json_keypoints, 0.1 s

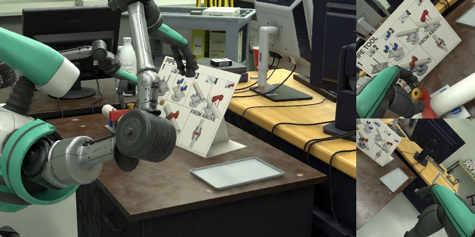R 429 -285 385, 0 0 -100, 100 0 0, 96, tips 15 -12 123, 21 106 124, 4 106 125, -13 107 122, -28 104 102. L 699 248 149, -1 1 -100, -98 22 1, 33, tips 15 -22 124, 23 -70 125, 6 -71 125, -10 -41 63, -21 -39 59. Base. Camera -452 -1378 700, 62 73 -29, 77 -64 0
{"right": {"points": [429.0, -285.3, 504.9, 371.0, -285.3, 384.9, 487.0, -285.3, 384.9], "thumb": [14.9, -11.9, 123.1], "index": [21.1, 105.6, 124.2], "middle": [3.9, 106.2, 125.3], "ring": [-12.6, 106.7, 121.6], "little": [-28.2, 104.3, 102.2]}, "left": {"points": [699.8, 246.5, 268.7, 673.0, 253.7, 149.0, 724.8, 242.0, 148.5], "thumb": [15.0, -22.4, 124.4], "index": [23.4, -70.3, 125.0], "middle": [6.1, -70.8, 125.2], "ring": [-9.7, -40.6, 63.4], "little": [-21.2, -39.3, 58.6]}, "base": [0.0, 0.0, 0.000]}

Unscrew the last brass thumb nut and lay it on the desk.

{"right": {"points": [429.3, -285.6, 504.7, 371.3, -285.6, 384.7, 487.3, -285.6, 384.7]}, "left": {"points": [700.2, 249.8, 268.2, 680.6, 267.4, 148.3, 720.0, 233.5, 148.1], "thumb": [14.8, -23.3, 124.4], "index": [23.4, -71.3, 125.0], "middle": [7.1, -70.8, 125.2], "ring": [-9.7, -40.4, 65.6], "little": [-21.4, -39.4, 59.1]}, "base": [0.0, 0.1, 0.000]}
